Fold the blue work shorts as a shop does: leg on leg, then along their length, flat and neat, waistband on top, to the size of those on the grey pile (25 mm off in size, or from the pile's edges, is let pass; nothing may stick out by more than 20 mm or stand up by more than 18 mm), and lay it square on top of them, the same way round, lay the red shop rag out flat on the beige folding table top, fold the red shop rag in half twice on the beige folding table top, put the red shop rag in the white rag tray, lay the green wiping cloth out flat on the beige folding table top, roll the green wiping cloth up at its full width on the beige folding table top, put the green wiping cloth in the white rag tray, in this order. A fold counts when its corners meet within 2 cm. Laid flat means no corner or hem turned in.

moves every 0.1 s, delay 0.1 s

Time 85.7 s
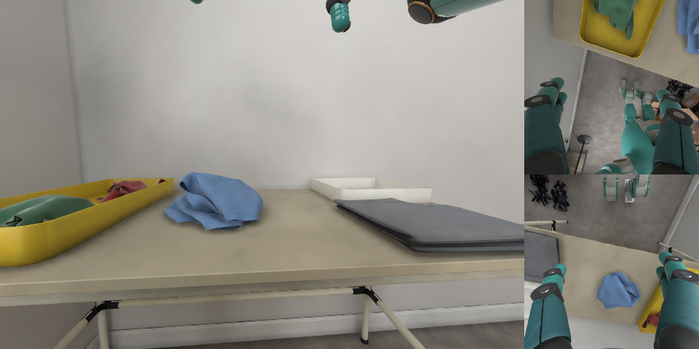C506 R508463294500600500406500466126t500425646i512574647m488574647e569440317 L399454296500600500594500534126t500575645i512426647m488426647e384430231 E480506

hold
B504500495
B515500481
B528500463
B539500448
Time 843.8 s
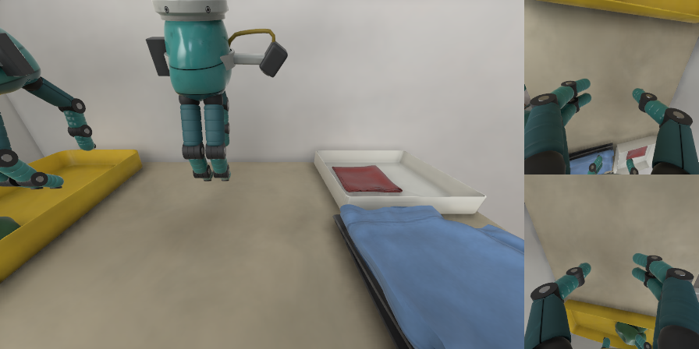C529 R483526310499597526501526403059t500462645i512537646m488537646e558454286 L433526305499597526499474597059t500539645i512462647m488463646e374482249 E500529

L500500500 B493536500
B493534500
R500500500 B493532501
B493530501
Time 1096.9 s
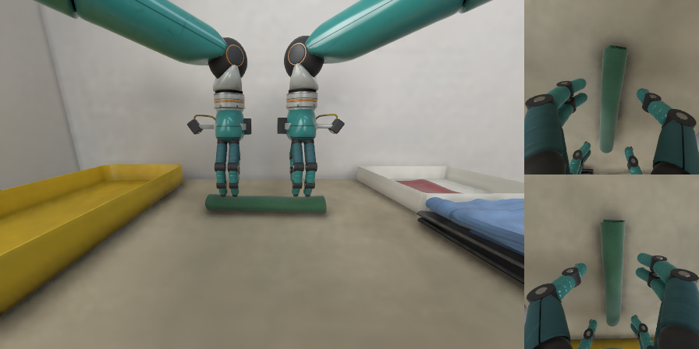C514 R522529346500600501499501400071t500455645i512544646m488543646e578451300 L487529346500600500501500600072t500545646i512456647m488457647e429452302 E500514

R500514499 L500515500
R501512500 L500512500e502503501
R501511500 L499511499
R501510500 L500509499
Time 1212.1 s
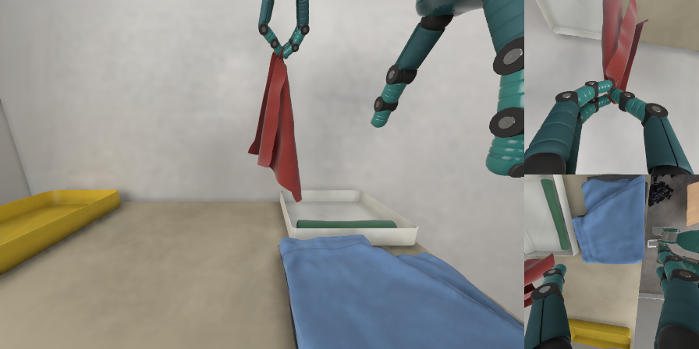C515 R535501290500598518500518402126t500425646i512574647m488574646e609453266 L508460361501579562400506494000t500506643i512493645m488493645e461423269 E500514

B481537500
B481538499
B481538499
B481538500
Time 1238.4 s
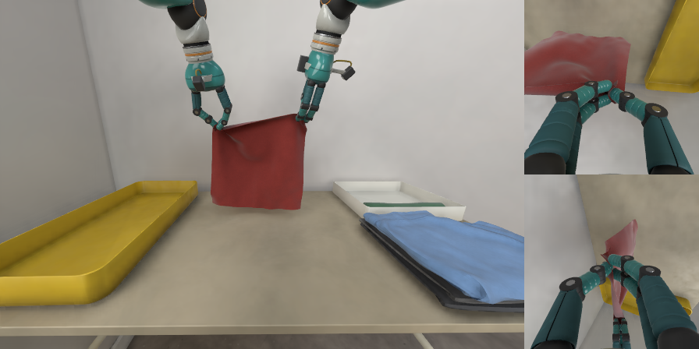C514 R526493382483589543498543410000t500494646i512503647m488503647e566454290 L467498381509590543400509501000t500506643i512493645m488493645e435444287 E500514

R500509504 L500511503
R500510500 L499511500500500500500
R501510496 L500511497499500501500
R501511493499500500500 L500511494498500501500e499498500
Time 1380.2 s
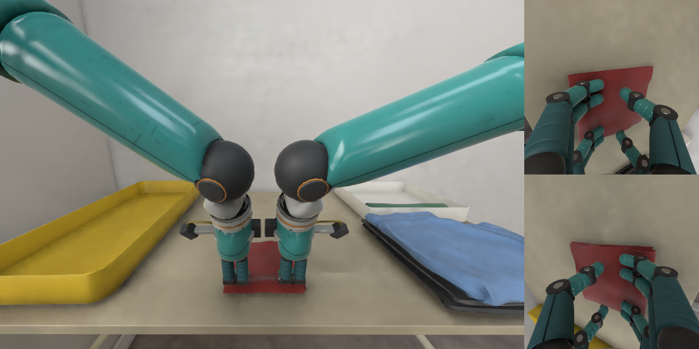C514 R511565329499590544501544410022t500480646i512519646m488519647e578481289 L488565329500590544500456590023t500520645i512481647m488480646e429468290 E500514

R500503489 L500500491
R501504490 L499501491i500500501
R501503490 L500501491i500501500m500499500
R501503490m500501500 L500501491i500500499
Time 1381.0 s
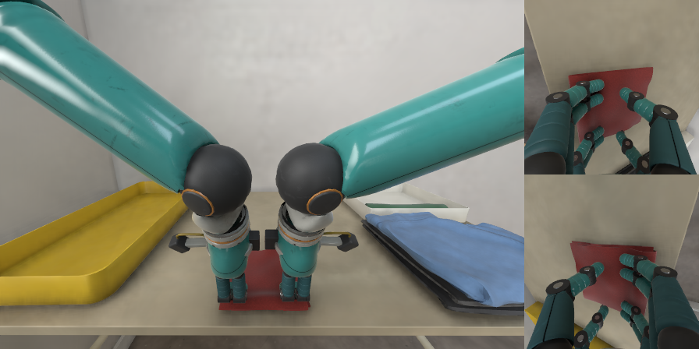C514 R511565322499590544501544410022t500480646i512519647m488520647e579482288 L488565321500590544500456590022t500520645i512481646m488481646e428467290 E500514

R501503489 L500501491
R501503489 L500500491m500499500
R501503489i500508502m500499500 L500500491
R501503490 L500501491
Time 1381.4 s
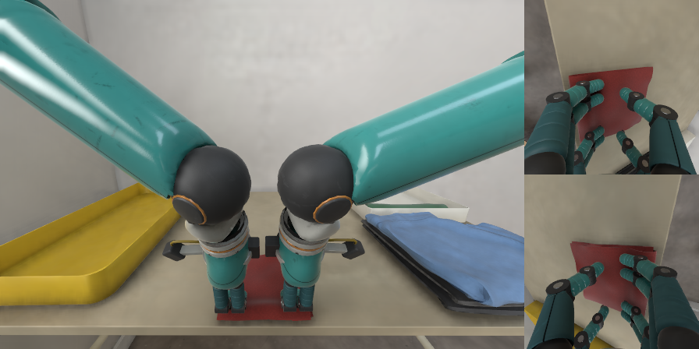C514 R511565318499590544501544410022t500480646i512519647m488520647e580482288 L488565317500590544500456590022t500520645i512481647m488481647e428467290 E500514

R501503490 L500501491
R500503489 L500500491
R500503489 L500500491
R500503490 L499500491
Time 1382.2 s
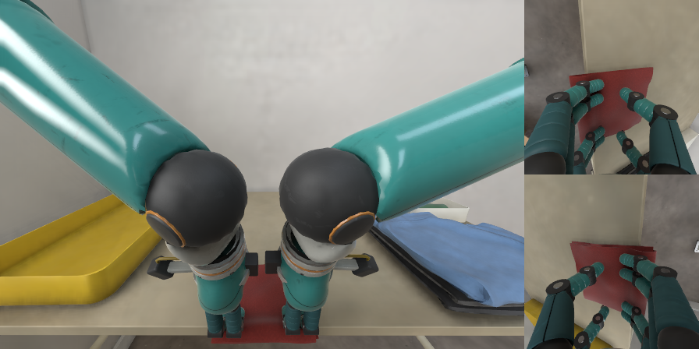C514 R511565310499590544501544410022t500480646i512519647m488519647e580483288 L487565309500590544500456590022t500520645i512481647m488481647e428468290 E500514

Ri500508502 L500500500
Lm500500501
Lm500500501
R501502499 Lm500500501
R501501499 Lm500500499
L500499500
R500499499501500500500 L500496501
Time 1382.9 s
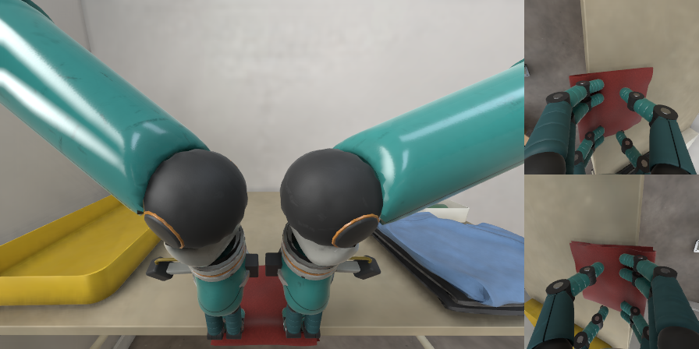C514 R511565309499590544501544410021t500480646i512519647m488519647e580483288 L488565309500590544500456590022t500520645i512481647m488481647e428468290 E500514

R501497499 L500495501501500500500
R501496499 L500495500
R500495499501500501500i500504501 L501494500
R500494500i500501500 L501493500501500500500
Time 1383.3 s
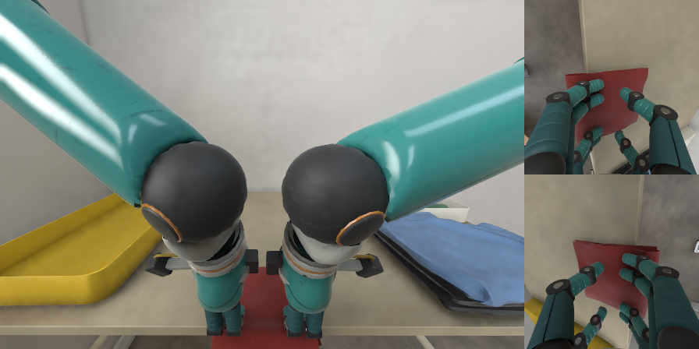C514 R512564309499590544501544410024t500480646i512524648m488519647e580482288 L487563309500589545500455589022t500520645i512481647m488481646e427466290 E500514

R500493500501500500500i500496499 L500494499
R500493497502500500500i500494498 L500494496502500500500
R500492493503500500500 L500492493503500500500
R500493489503500500500i500496499 L500493490503500500500
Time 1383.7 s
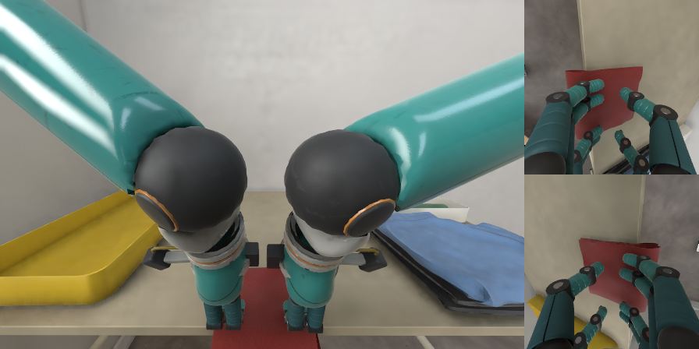C514 R511560309498588547501547412023t500480646i512523648m488519647e581481288 L488560308500589547500453589022t500520645i512481647m488481646e427465289 E500514

R500495488503500500500 L500495488503500500500
R500497487 L500498487502500500500
R500499487502500500500 L499500486501500500500
R500501486 L499501486501500500500e506501501
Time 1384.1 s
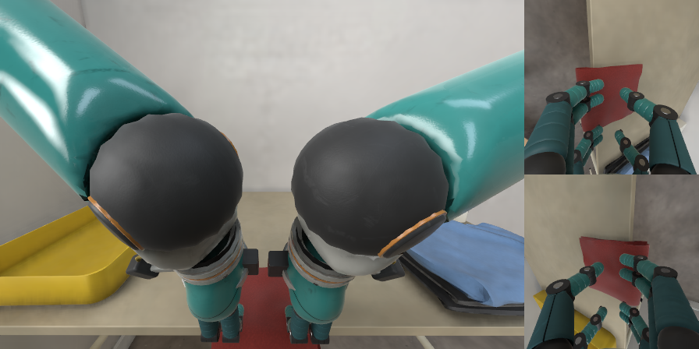C514 R512558304498587550501550413022t500480646i512519647m488519647e581481288 L488557304500586550500450586022t500520645i512481647m488481646e428464290 E500514

R500502486501500499500 L499501486502500500500
R500502487501500500500 L500501487
R500502488502500500500 L500501488501500500500
R500504489 L500503489
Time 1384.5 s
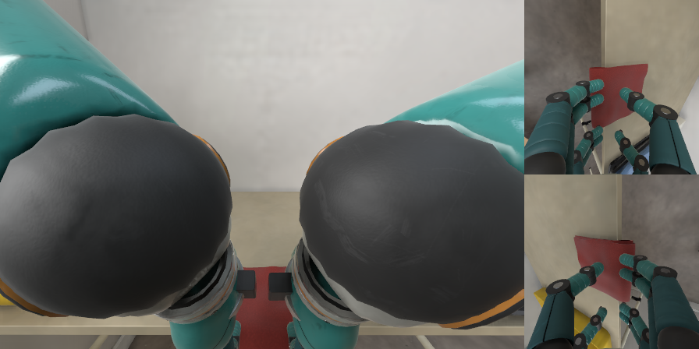C514 R512558298498585552501552415021t500480646i512519647m488519647e579483288 L487557297501585552500448585022t500520645i512481647m488481646e430465290 E500514

R500507491501500500500 L500507491502500500500
R500508494e495506501 L500509493
R500508495501500500500 L500508495
R500506497 L499505497
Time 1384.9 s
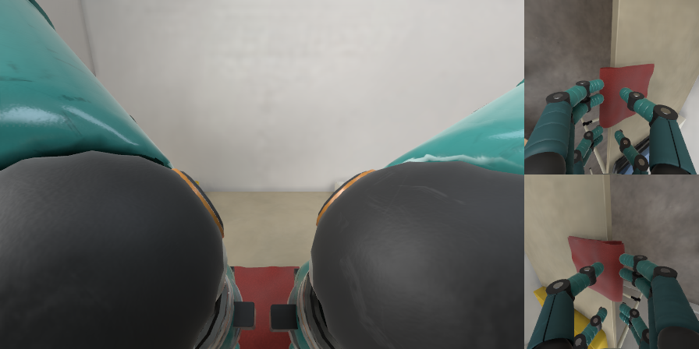C514 R512561294498584554501554416021t500480646i512519647m488519647e577486288 L488560293501584554500446584022t500520645i512481647m488481646e432469291 E500514

L500502499
hold
hold
R500500503t500498500i500501500m500502500 L500501503501500500500t500502500i500498500m500498500
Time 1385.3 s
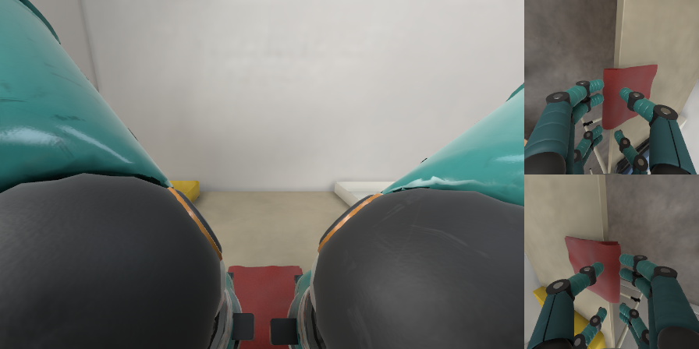C514 R512562293498584555501555416021t500480646i512519647m488519647e577487288 L487561293501584554500446584022t500520645i512481647m488481646e433470291 E500514

R500501505501500500500t500490500i500510500m500510500 L501501506502500500500t500510500i500490500m500489500
R500502507503501500500t500482500i500518500m500518500 L501502507502500500500t500519500i500481500m500481500
R500503508503500500500t500481500i500520500m500520500 L501504507502500500500t500519500i500481500m500481500
R501504508503500500500 L500506507503500500500
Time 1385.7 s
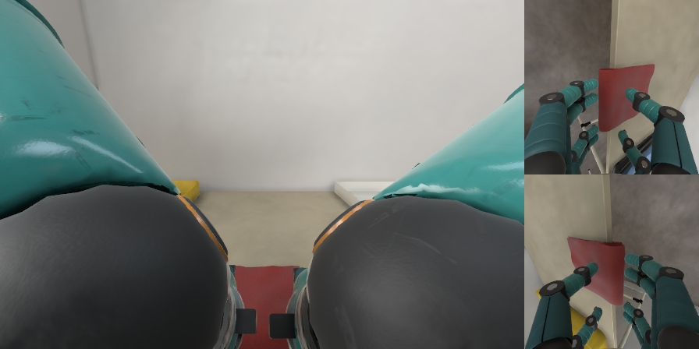C514 R512562296499582557501557418044t500469646i512530647m488530647e577487288 L488561295501583556500444583046t500532646i512470647m488469646e433470291 E500514

R501506507503500500500 L500506507503500500500
R500507505503500500500t500497500 L500507506503500500500
R500508504503500500500m500501500 L500508504503500500500
R500511503503500500500 L500512502503500500500
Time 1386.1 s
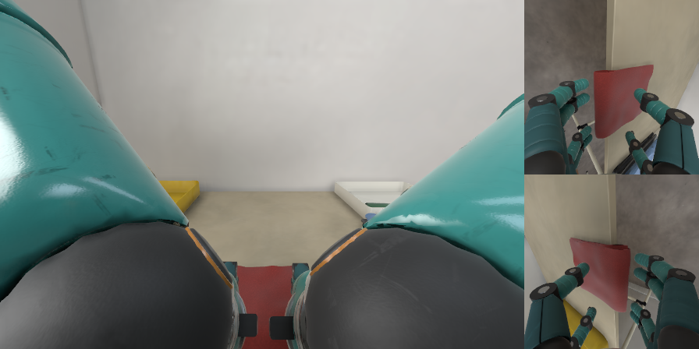C514 R512565298499580560501560420064t500459646i512540647m488540647e576489288 L488564298501580560500440580064t500541646i512460647m488460646e434473291 E500514

R500514502503500500500 L501514502503500500500
R500513501503500500500 L501514502503500500500
R500510502 L500511502503500500500
R500507504501500500500 L500507504
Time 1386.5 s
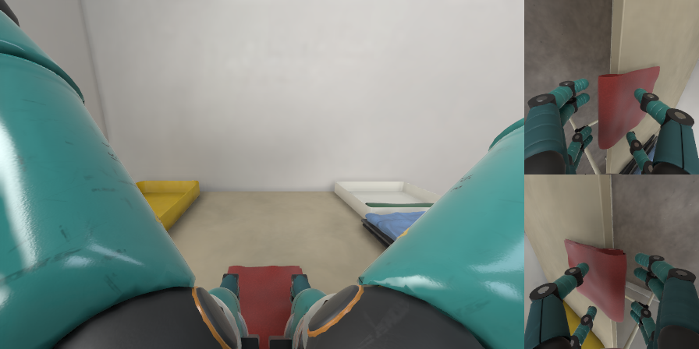C514 R512570299499577564501564423065t500459646i512540647m488540647e575493287 L488570299501577564500436577064t500541646i512460647m488460646e436479291 E500514

R500504507 L500504507
R500502509 L500502509
R500501509 L500501509
R500500509 L500500509
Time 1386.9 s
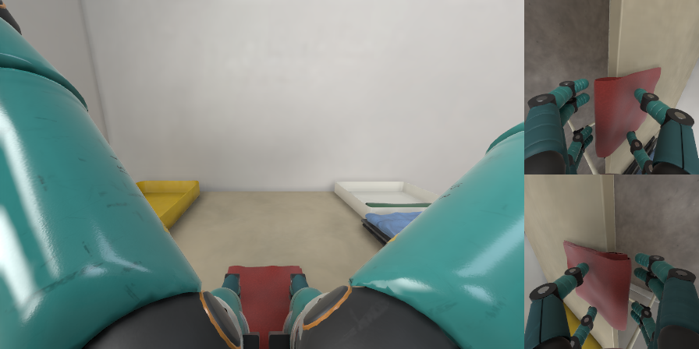C514 R512572303499577564501564423065t500459646i512540647m488540647e575494287 L488572302500577564500436577064t500541646i512460647m488460646e436480291 E500514

R500499509 L500499507
R500499508 L500499506
R500499506 L500498506
R500497503 L500497504
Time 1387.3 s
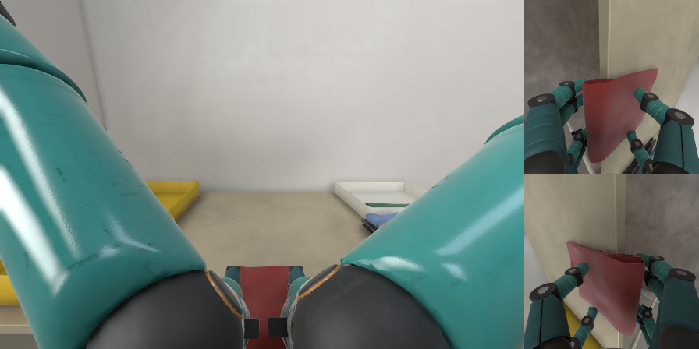C514 R512572306499577564501564423065t500459646i512540647m488540647e576492287 L488571306500577564500436577064t500541646i512460647m488460646e435479291 E500514

R500496501 L500496501499500500500
R500494500499500500500 L500495500
R500493500 L500493500499500500500
R500492501498500500500 L500492501498500500500
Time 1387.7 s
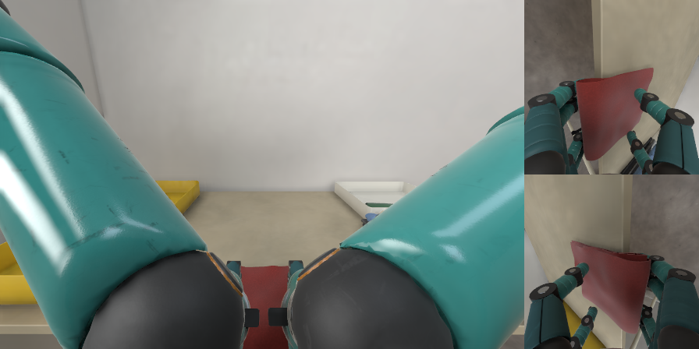C514 R512569307499577564501564423065t500459646i512540647m488540647e576491288 L488569306500577563500437577064t500541646i512460647m488460646e434477291 E500514

R499493501 L500492501498500500500
R499493501498500500500 L500492501498500500500
R499493500498500500500 L499492501498500500500
R500492500498500500500 L499492501498500500500e499488499
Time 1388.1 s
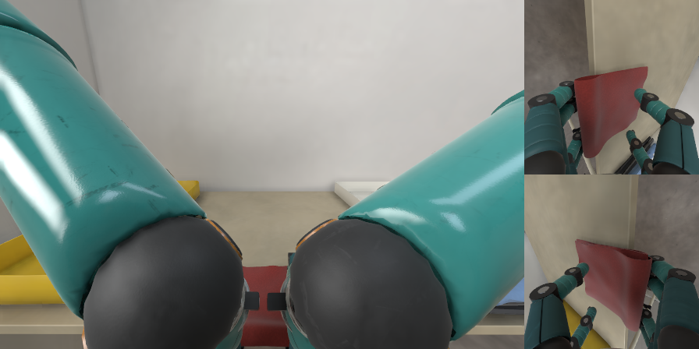C514 R512566307499579561501561421065t500459646i512540647m488540647e577488288 L488566307500579561500439579064t500541646i512460647m488460646e433473291 E500514

R500492500498500500500 L500492501498500500500
R500491501498500500500 L500492501498500500500
R500493500497500500500 L500493501498500500500
R500493501 L500493501498500500500
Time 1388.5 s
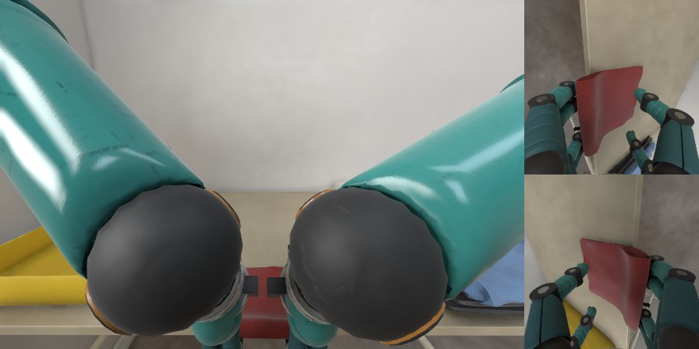C514 R512563307499581559501559419065t500459646i512540647m488540647e578485288 L488563307501581559500441581064t500541646i512460647m488460646e432469290 E500514

R500495501499500500500 L500495501
hold
hold
hold
R500502497t500505500i500495500m500495500 L500502496t500495500i500505500m500505500
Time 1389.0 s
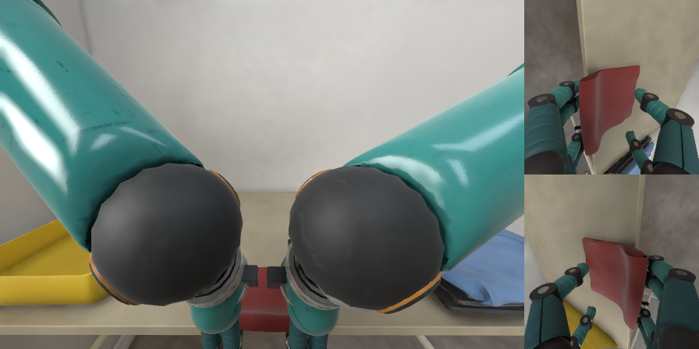C514 R512561307499582557501557418065t500459646i512540647m488540647e578483288 L488561307501582557500443582064t500541646i512460647m488460646e431467290 E500514

R500504494 L500504493
Rt500505500i500495500m500495500 L500503495t500495500i500505500
R500501499t500505500i500495500m500495500 Lt500495500i500505500m500505500
Rt500503500i500498500m500498500 L500500500t500497500i500502500m500502500
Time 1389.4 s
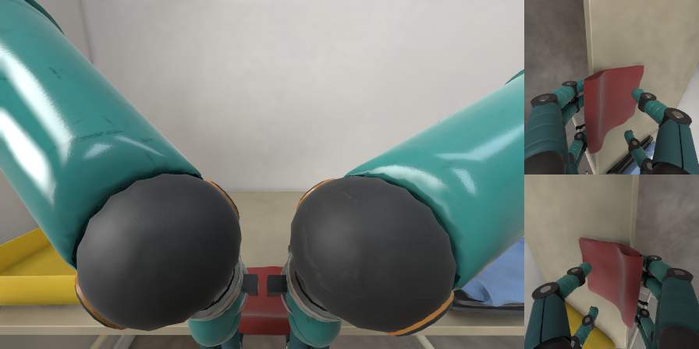C514 R512562306499582557501557418056t500463646i512536647m488536647e578484288 L488562305501582558500442582056t500537646i512464647m488464646e431468290 E500514

Rt500507499i500495499m500495499 Lt500493499i500505499m500505500
Rt500502500i500499500m500498500 Lt500498500i500502500m500501500
R500500499t500506499i500495499m500495499 Lt500495499i500505499m500504499
R500502497t500505500i500496500m500495500 L500502497t500496500i500504500m500505500
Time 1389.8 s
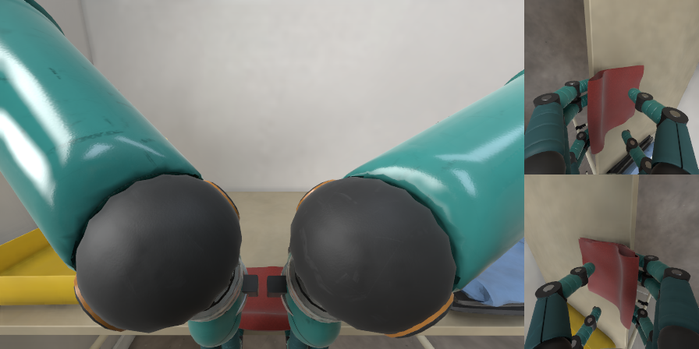C514 R512563306499582557501557418047t500468645i512532646m488532646e578484288 L488562305501582558500442582047t500532645i512468646m488468646e432468290 E500514

R500504495i500495500m500495500 L500504495i500504500
R501503496t500504500i500496500m500496500 L500503496t500496501i500504501
Ri500496500m500496500 Li500504500m500504500
Ri500499500m500499500 Lt500498500i500502500m500502500
